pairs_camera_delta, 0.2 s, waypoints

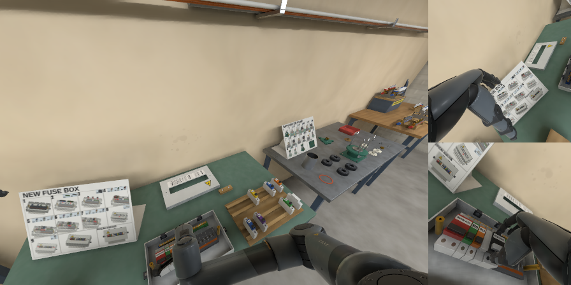R -124 419 587, 0 82 58, -31 -55 78, 24, tips 16 19 123, 26 73 125, 6 45 64, -14 43 56. L -545 158 307, 0 83 56, -1 56 -83, 96, tips 17 13 122, 29 -106 123, 6 -107 125, -18 -107 121. Base. Head -14 34. Camera 1605, 0 -83 -56

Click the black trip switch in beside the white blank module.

R: position x=+1 y=+3 z=+2 grip=-14 thumb thumb_x=+5 thumb_y=+26 thumb_z=-7 index index_x=-2 index_y=-26 index_z=-8 middle middle_x=+0 middle_y=+0 middle_z=+0 ring ring_x=+0 ring_y=+0 ring_z=+0 | L: position x=+0 y=+1 z=-1 rotation rx=+0.3 ry=+0.2 rz=+0.2 thumb thumb_x=+0 thumb_y=+0 thumb_z=+0 index index_x=+0 index_y=+0 index_z=+0 middle middle_x=+0 middle_y=+0 middle_z=+0 ring ring_x=+0 ring_y=+0 ring_z=+0 | base forward=+0 left=+0 turn_left=+0.0 | head pan=+0.0 tilt=-0.1
